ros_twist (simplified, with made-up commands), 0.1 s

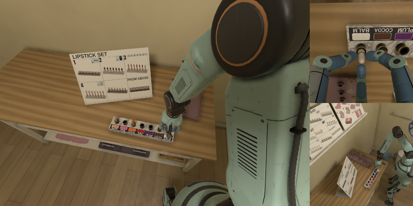R 337 119 84, 1 2 -100, 70 71 2, 21, tips 0 -18 146, 15 9 146, -16 9 147. Base. Head -3 56. Camera 41 207 746, 56 -3 -83, -5 -100 0

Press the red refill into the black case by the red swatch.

twist: {linear: {x: 0.006, y: 0.000, z: 0.060}, angular: {x: 0.00, y: 0.00, z: 0.00}}
gripper: {position: 0.021}
thumb: {thumb_x: 0.000, thumb_y: 0.000, thumb_z: 0.000}
index: {index_x: 0.000, index_y: 0.000, index_z: 0.000}
middle: {middle_x: 0.000, middle_y: 0.000, middle_z: 0.000}
cmd_vel: {linear: {x: 0.000, y: 0.000}, angular: {z: 0.00}}
head: {pan: 0.00, tilt: 0.00}
